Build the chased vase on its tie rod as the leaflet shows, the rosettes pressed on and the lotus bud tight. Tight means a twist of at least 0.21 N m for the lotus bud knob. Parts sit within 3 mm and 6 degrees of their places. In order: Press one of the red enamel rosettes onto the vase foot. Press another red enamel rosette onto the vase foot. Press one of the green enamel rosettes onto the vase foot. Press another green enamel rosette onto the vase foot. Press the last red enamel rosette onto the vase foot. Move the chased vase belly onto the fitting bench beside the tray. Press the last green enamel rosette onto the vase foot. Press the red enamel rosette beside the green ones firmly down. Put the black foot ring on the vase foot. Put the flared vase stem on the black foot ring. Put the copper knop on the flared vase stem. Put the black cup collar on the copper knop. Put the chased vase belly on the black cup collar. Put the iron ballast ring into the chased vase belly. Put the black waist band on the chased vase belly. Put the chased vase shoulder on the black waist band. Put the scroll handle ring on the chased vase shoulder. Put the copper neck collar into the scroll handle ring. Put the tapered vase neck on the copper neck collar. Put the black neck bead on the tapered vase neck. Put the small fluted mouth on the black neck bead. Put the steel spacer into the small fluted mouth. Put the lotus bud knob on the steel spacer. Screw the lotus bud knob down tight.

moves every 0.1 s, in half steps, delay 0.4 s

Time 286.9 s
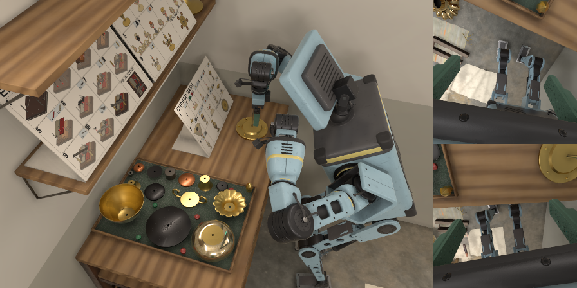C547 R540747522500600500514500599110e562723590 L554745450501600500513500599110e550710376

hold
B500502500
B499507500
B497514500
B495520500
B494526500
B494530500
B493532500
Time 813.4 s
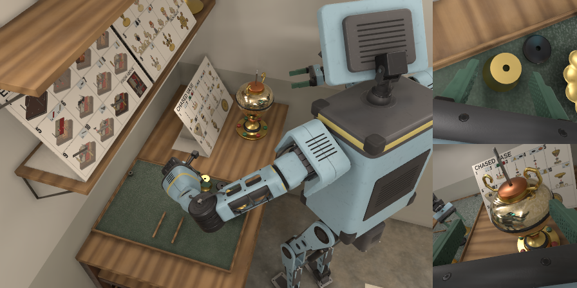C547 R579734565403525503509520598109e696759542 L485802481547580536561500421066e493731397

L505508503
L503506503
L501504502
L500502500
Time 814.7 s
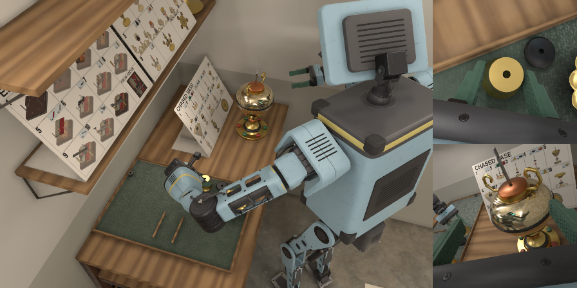C547 R579734565403525503509520598109e696759542 L487805482547580536561500421044e493733398

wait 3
L500494500
L500488500
L500480500
L503474500
L503468500
L506466500
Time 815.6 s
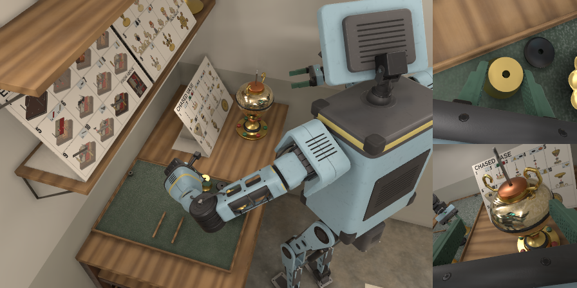C547 R579734565403526503509520598109e696759542 L487804482547581536561500421043e493732398

L510466502
L514468504
L514472504
L511476504e495482497
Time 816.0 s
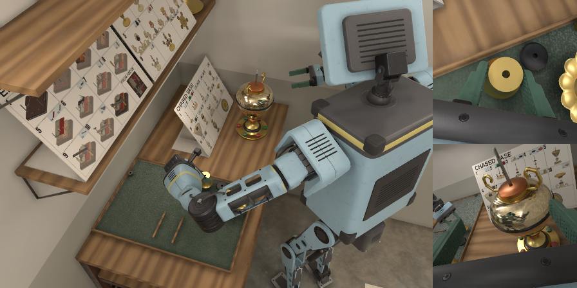C547 R579734565403525503509520598109e696759542 L487798482547581536561500421043e492728396

L510482505
L507488505
L504494502
hold
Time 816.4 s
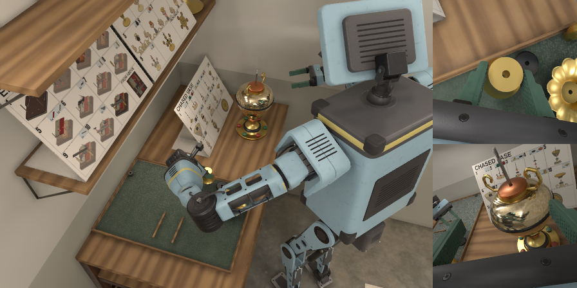C547 R579734565403525503509520598109e696759542 L490792483547581536561500421043e492725395

hold
hold
L504488502
L508474503
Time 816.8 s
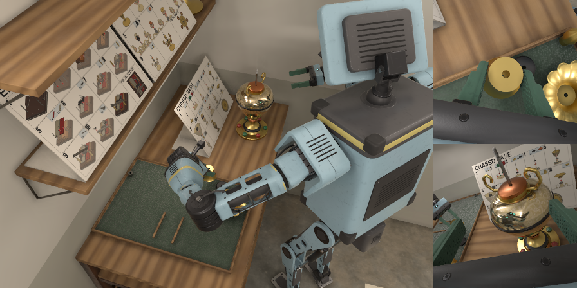C547 R579734565403525503509520598109e696759542 L491790484547581536561500421043e491724395

L514454507
L519442510
L525428513
L529422517
L528422520
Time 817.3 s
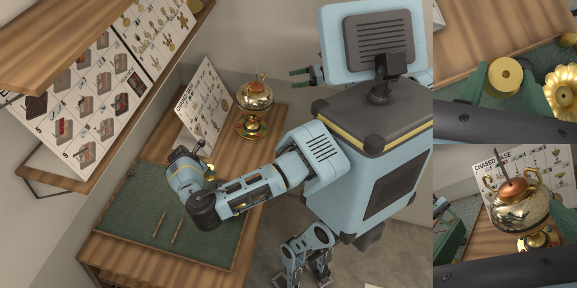C547 R579734565403525503509520598109e696759542 L492787484547581536561500421043e491721394

L530422525
L529424527
L531426529
L529426533
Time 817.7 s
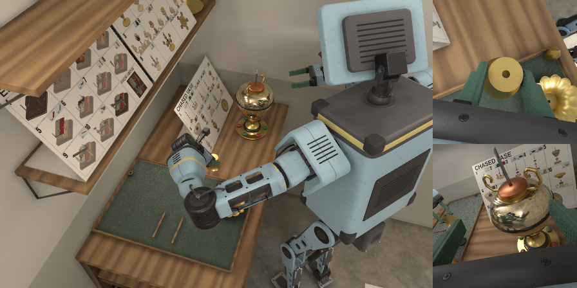C547 R579734565403525503509520598109e696759542 L498771488547581536561500421043e490716393

L529428536
L529426542
L530426546e489510566
L531430550
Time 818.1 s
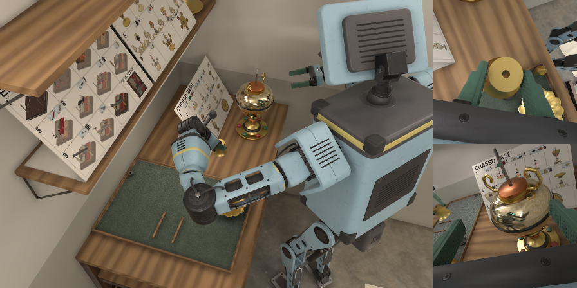C547 R579734565403525503509520598109e696759542 L504754493547581536561500421043e488717398

L533432553
L535436555
L535440557
L534446560
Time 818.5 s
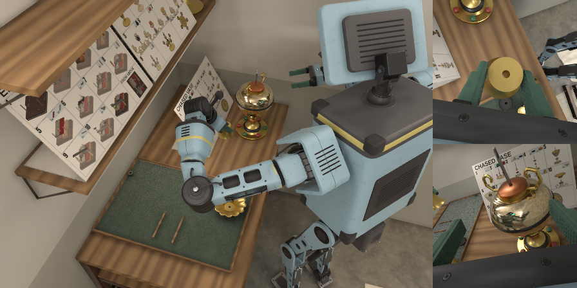C547 R579734565403526503509520598109e696759542 L511738503547581536561500421043e486720412

L533452562
L534458563
L536462565
L537464569
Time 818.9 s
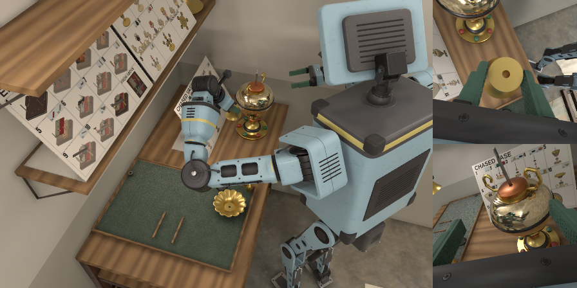C547 R579734565403526503509520598109e696759542 L518725515547581536561500421043e486720431

L537468572
L538472576
L536476577
L535480579
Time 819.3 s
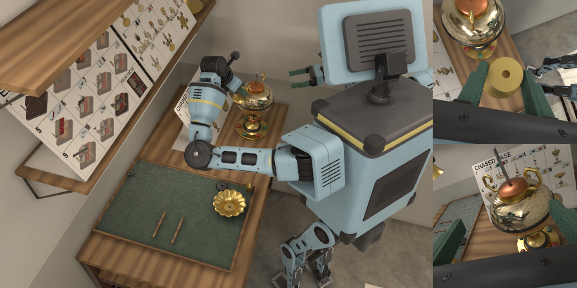C547 R579734565403526503509520598109e696759542 L525716529547581536561499421043e489716450

L535486579
L532498579
L529508578
L527516570
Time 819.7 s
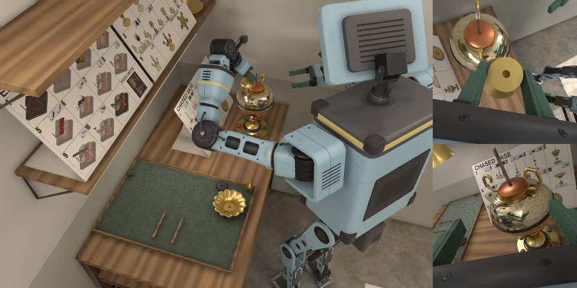C547 R579734565403526503509520598109e696759542 L533710546547581535561499420043e497710467

L522518555
L515518538
L507516523
L502510511
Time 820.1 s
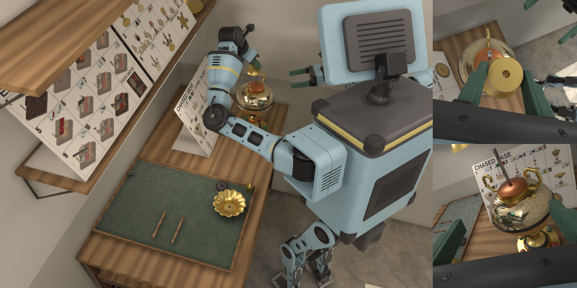C547 R579734565403526503509520598109e696759542 L540711563547581535561499420043e506707479

hold
hold
hold
hold
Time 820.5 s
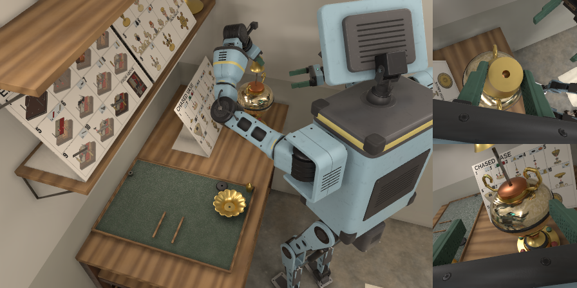C547 R579734565403525503509520598109e696759542 L543714570547581536561500421043e510707483

L502502499
L502504499
hold
L500502500
L500502500
L500504500
